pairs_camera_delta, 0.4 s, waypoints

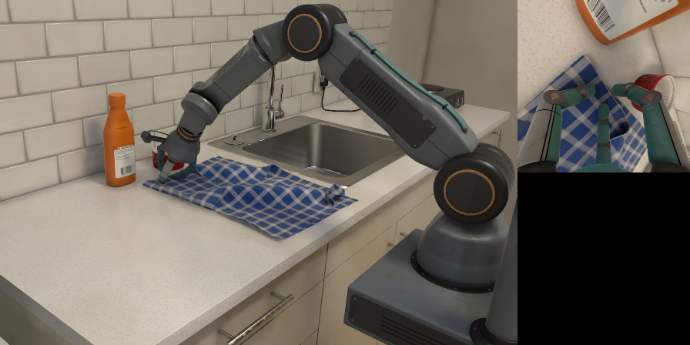R -233 4 1297, -44 63 64, 29 -58 76, 30, tips 0 -23 146, 20 12 146, -20 11 147. Camera 1412, 5 -93 -36

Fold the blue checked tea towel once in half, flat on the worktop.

position x=+0 y=-11 z=+0 rotation rx=-0.2 ry=-0.5 rz=+0.1 grip=+63 thumb thumb_x=+0 thumb_y=-40 thumb_z=-2 index index_x=+20 index_y=+11 index_z=+0 middle middle_x=-27 middle_y=+17 middle_z=-1
